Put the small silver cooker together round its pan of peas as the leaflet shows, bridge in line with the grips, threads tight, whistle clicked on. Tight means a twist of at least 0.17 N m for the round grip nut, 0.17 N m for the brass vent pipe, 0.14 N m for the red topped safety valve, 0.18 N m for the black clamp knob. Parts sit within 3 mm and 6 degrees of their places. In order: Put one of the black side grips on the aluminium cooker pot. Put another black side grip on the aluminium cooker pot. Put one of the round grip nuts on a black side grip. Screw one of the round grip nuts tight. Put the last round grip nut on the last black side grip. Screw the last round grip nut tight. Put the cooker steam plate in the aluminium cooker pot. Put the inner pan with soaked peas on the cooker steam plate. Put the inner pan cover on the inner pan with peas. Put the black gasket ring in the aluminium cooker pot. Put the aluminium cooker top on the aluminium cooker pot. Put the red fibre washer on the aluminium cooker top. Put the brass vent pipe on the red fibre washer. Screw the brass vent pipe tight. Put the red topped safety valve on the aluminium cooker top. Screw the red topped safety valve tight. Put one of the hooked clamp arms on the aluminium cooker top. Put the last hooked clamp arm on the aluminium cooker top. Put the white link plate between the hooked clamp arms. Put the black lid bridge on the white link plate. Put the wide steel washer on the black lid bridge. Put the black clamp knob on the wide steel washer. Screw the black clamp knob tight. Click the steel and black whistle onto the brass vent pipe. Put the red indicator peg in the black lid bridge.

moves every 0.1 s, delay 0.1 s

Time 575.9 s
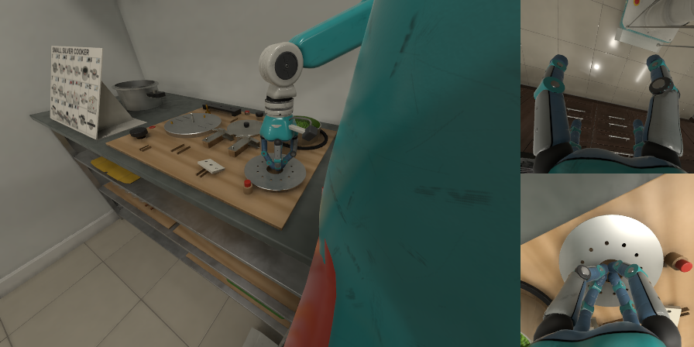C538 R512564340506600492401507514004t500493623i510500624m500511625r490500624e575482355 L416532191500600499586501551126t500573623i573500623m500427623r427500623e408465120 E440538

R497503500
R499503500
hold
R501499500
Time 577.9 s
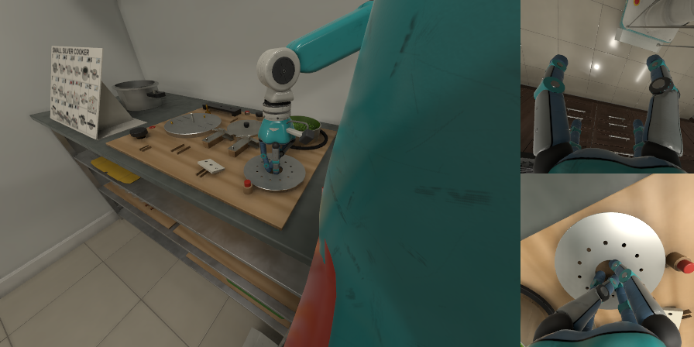C538 R511565340506600493401507514000t500515617i513500629m500519631r486500630e574484355 L416532191500600499586501551126t500573623i573500623m500427623r427500623e408465120 E440538

Rm500506500r488500503
Ri511500503 L500499500
hold
Rm500506500r489500502
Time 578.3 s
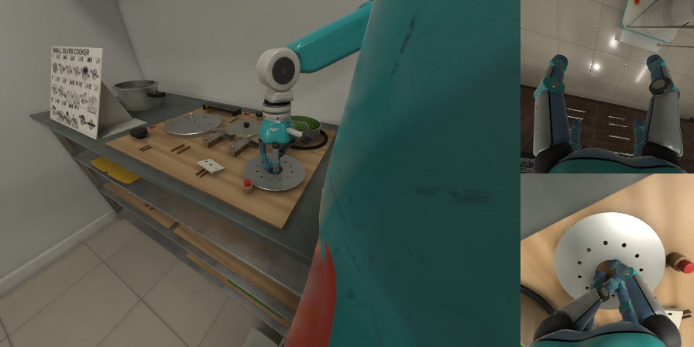C538 R511565340506600493401507514000t500516617i513500628m500519630r486500630e574484355 L416532191499600499586501551126t500573623i573500623m500427623r427500623e408465120 E440538

Ri512500503m500506500
Rm500506500
hold
hold
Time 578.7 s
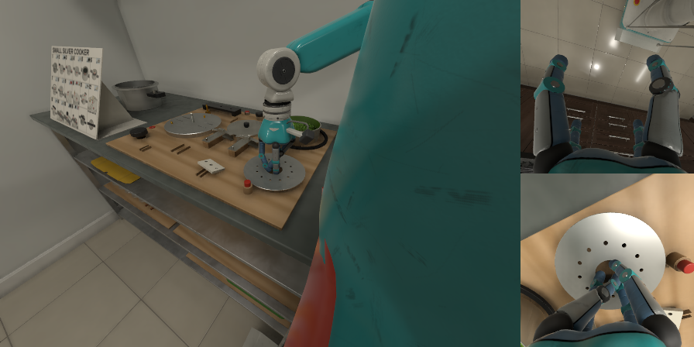C538 R511565340506600493401507514000t500517616i513500629m500519629r486500630e575484355 L416532191500600499586501551126t500573623i573500623m500427623r427500623e408465120 E440538

hold
hold
R500498500
R500496500
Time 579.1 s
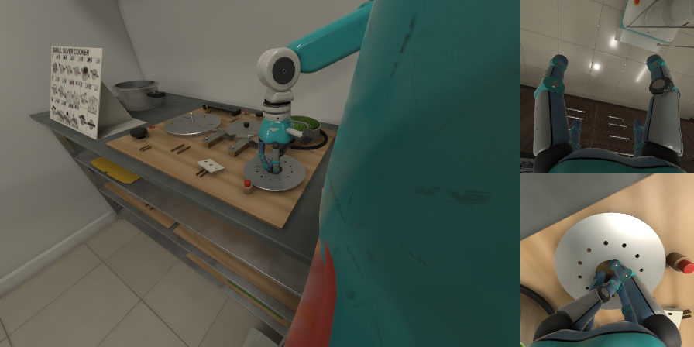C538 R511565340506600493401507514000t500517616i513500629m500520628r486500630e575484355 L416532191500600499586501551126t500573623i573500623m500427623r427500623e408465121 E440538

R500495500
R500494500m500506499
R500494500
R500494500m500506499
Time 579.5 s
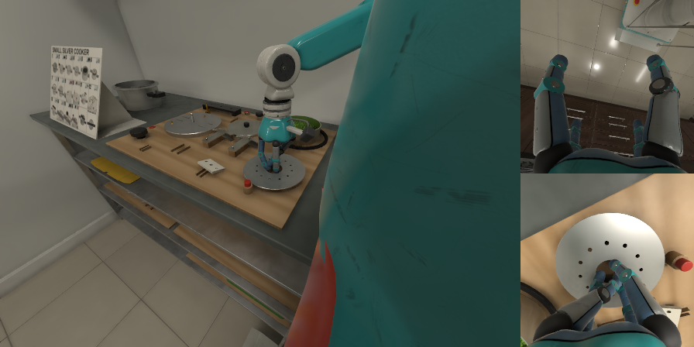C538 R511564340506600493401507514000t500519615i513500629m500522628r486500630e575483355 L416532191500600499586501551126t500573623i573500623m500427623r427500623e408465120 E440538

R500493499m500506499
R500493499m500506499
R501494500m500506499
R501497500
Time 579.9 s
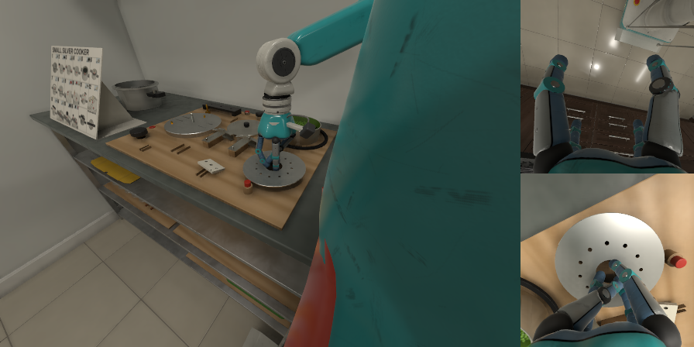C538 R511562340506600492401507514000t500521613i513500629m500523625r486500630e575481355 L416532191500600499586501551126t500573623i573500623m500427623r427500623e408465120 E440538

hold
Rm500506499
hold
Rm500506499
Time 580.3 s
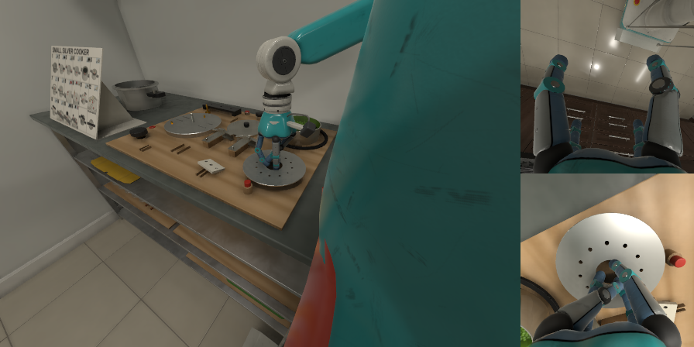C538 R511562340506600492401507514000t500522612i513500629m500524624r486500630e575481355 L416532191500600499586501551126t500573623i573500623m500427623r427500623e408465120 E440538

Rm500506498
Rr490500502
Rm500506499
hold
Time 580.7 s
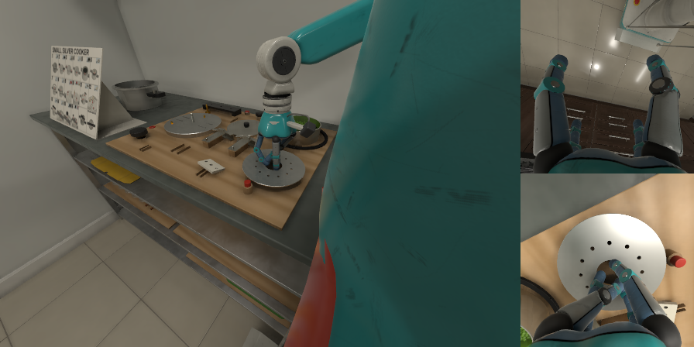C538 R511562340506600492401507514000t500523611i513500629m500525622r488500629e575481355 L416532191500600499586501551126t500573623i573500623m500427623r427500623e408465120 E440538

Rm500508502
Rm500512503
Rm500514503
Rr491500502
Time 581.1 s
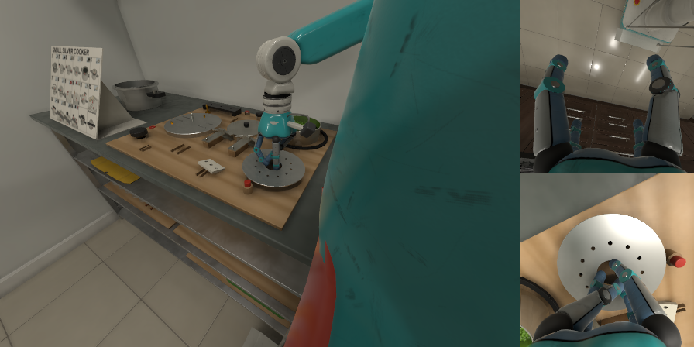C538 R511562340506600492401507514000t500523611i513500629m500525623r488500629e575481355 L416532191500600499586501551126t500573623i573500623m500427623r427500623e408465120 E440538

hold
hold
hold
hold
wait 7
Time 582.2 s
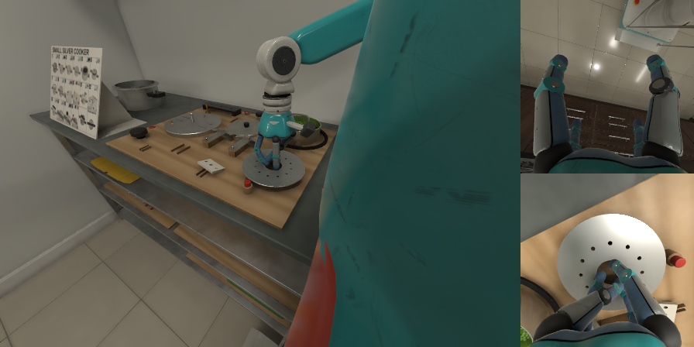C538 R511562340506600492401507514000t500523611i513500629m500525623r488500629e575481355 L416532191500600499586501551126t500573623i573500623m500427623r427500623e408465120 E440538

hold
hold
hold
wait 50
R501491500
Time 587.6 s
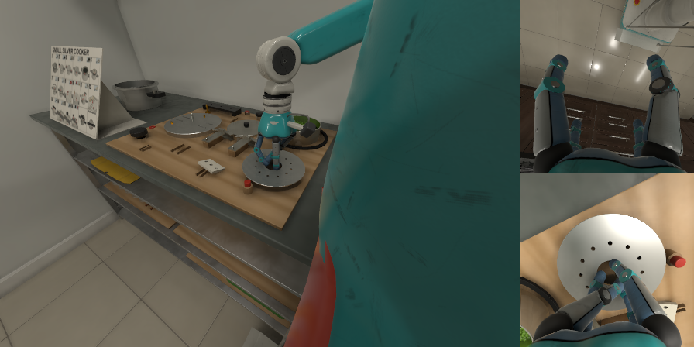C538 R511562340506600492401507514000t500523611i513500629m500525623r488500629e575481355 L416532191500600499586501551126t500573623i573500623m500427623r427500623e408465120 E440538

R501483501
R501476502
R502470503
R502468505
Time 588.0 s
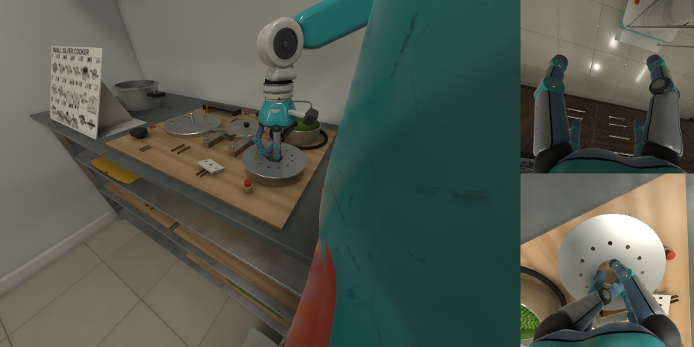C538 R511555341506600492401507514000t500523611i513500629m500525623r488500629e575476355 L416532191500600499586501551126t500573623i573500623m500427623r427500623e408465120 E440538

R502468508
R502472515
R502478521
R502484526
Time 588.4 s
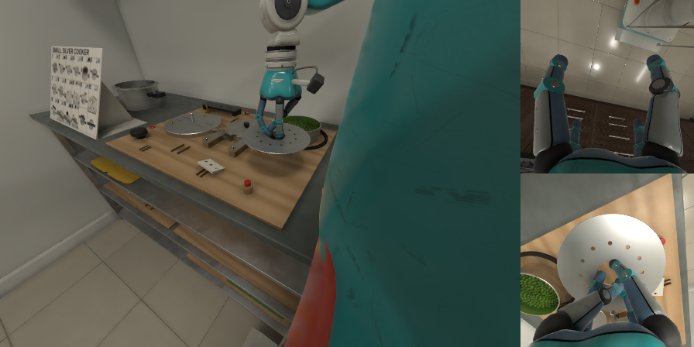C538 R512543346506600493401507514000t500523611i513500629m500525623r488500629e577464354 L416532191500600499586501551126t500573623i573500623m500427623r427500623e408465120 E440538

R501487528
R502489529
R504490529
R504490529
